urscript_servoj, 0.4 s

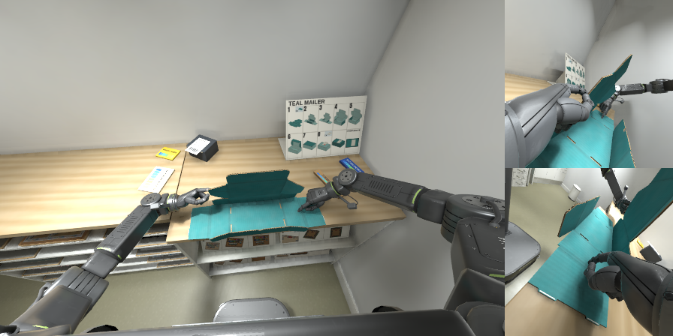R joints 60 55 -95 76 127 -49 -93, 466 -270 867, 0 3 -100, 3 100 3, 0, tips 28 65 79, 24 93 102, 4 33 54, -9 32 49, -18 31 46. L joints 20 35 -32 69 137 -74 -37, 443 136 969, -49 -85 -21, -80 53 -29, 0, tips 28 -66 80, 24 -93 101, 5 -34 54, -8 -31 49, -18 -32 45. Torso joints 842. Base. Head -3 48. Camera 130 -4 1511, 67 -3 -74, -5 -100 0
servoj([1.0546, 0.9635, -1.6601, 1.3188, 2.2209, -0.8633, -1.6286]) # right
rq_move(255) # right
set_thumb([0.028, 0.065, 0.079]) # right
set_index([0.024, 0.093, 0.102]) # right
set_middle([0.004, 0.033, 0.054]) # right
set_ring([-0.009, 0.032, 0.049]) # right
set_little([-0.018, 0.031, 0.046]) # right
servoj([0.3492, 0.6124, -0.5542, 1.2068, 2.3855, -1.2836, -0.6492]) # left
rq_move(255) # left
set_thumb([0.028, -0.066, 0.080]) # left
set_index([0.024, -0.093, 0.101]) # left
set_middle([0.005, -0.034, 0.054]) # left
set_ring([-0.008, -0.031, 0.049]) # left
set_little([-0.018, -0.032, 0.045]) # left
set_torso([0.842])
set_base([0.000, 0.000, 0.0000])
set_head([-0.0519, 0.8373])

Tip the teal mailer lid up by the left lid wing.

servoj([1.0598, 0.9558, -1.6798, 1.3208, 2.1874, -0.8419, -1.6041]) # right
set_thumb([0.028, 0.066, 0.079]) # right
set_index([0.022, 0.082, 0.104]) # right
servoj([0.4604, 0.6531, -0.6866, 1.1781, 2.3377, -1.3878, -0.8492]) # left
set_thumb([0.028, -0.065, 0.079]) # left
set_index([0.024, -0.091, 0.102]) # left
set_ring([-0.009, -0.031, 0.050]) # left
set_torso([0.841])
set_base([0.000, 0.000, 0.0003])
set_head([-0.0547, 0.8372])
